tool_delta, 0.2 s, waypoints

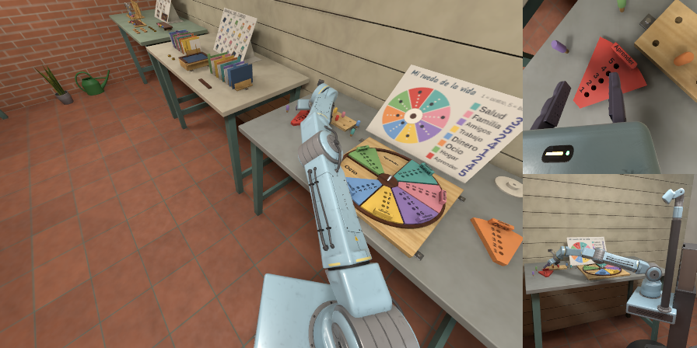R 236 522 865, -2 68 74, 100 1 3, 58. Base. Camera 1448, 0 76 65, 100 0 0

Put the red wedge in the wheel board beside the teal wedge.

R493497518496501504500 B500500500
